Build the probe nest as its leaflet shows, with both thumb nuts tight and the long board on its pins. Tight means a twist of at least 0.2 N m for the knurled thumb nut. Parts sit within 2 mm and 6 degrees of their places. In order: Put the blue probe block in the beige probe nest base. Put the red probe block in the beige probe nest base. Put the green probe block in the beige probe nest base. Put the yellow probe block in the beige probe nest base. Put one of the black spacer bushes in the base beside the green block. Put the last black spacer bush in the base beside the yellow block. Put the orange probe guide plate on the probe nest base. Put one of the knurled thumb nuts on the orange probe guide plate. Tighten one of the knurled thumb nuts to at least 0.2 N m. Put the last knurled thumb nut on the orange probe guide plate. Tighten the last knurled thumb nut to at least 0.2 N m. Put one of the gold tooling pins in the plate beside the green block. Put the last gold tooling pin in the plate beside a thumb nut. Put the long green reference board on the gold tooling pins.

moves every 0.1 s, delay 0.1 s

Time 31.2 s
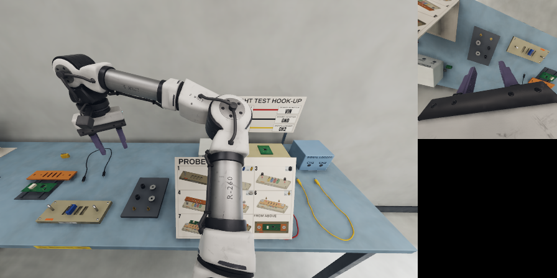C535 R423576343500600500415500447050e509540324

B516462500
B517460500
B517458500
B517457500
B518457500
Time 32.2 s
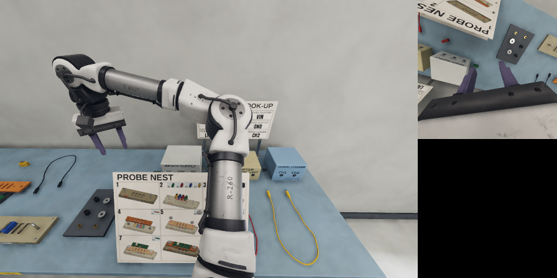C535 R423576343500600500415499447050e509540324

B517459500
B516461500
B515464500
B514467500
B513470500
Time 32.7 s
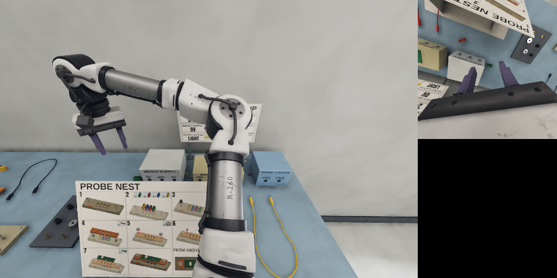C535 R423576343500600500415499447050e509540324

B511473500
B510476500
B508480500
B507484500
B505488500
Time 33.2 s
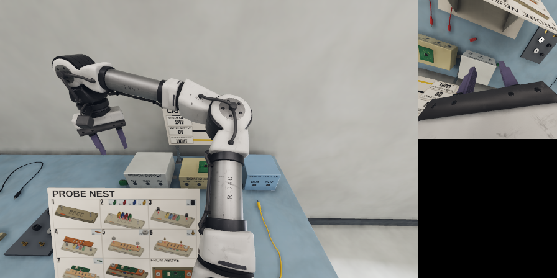C535 R423575343500600500415499447050e509540324

B503492500
hold
hold
hold
hold
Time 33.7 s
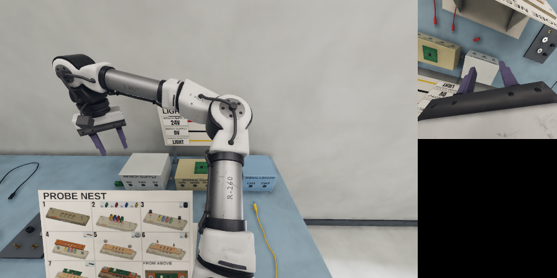C535 R423576343500600500415500447050e509540324

hold
hold
hold
R503508500
R508517500
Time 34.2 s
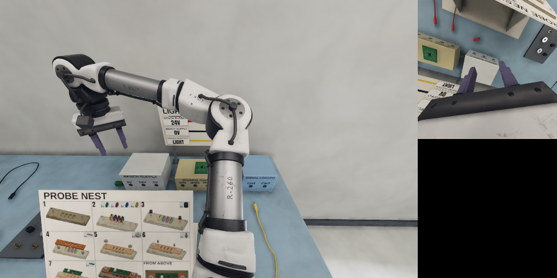C535 R423576343500600500415500447050e509540324

R514529500500499500500
R519540500
R522548499500499500500
R523553499
R521554499500499500500
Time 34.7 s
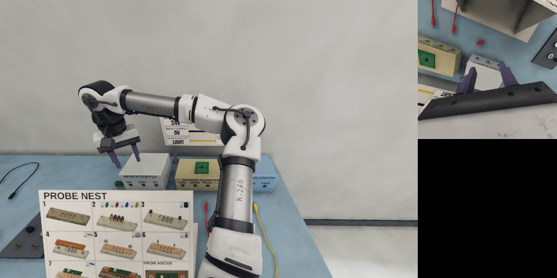C535 R431593343500600500416500446050e519547326

R517554500
R511554500
R507552500
R503547499
R501540499e502522505
